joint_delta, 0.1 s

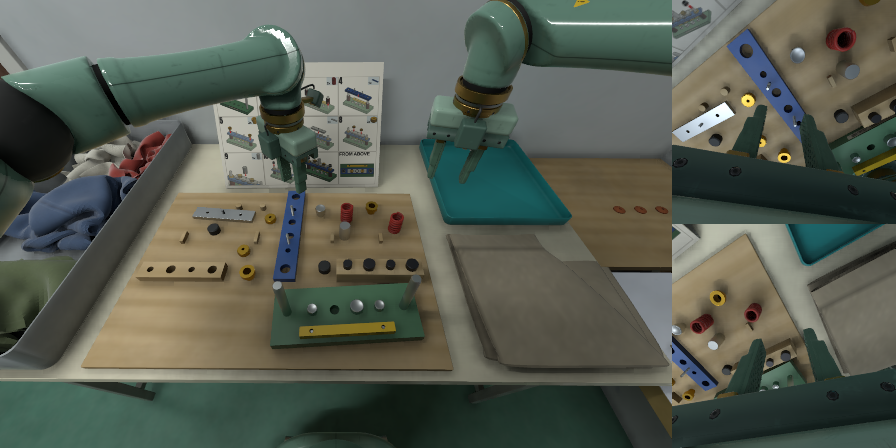R joints 123 36 -111 91 -102 99 -144, 541 -199 199, 0 0 -100, -26 -97 0, 44. L joints 105 17 -94 74 129 -108 -137, 575 84 152, -1 0 -100, -73 -68 0, 38. Torso joints 268. Base. Head 0 50. Camera 173 0 498, 64 0 -77, 0 -100 0

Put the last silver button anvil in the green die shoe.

R501500500500501501499500 L456432493405448545453500 T499 E500500
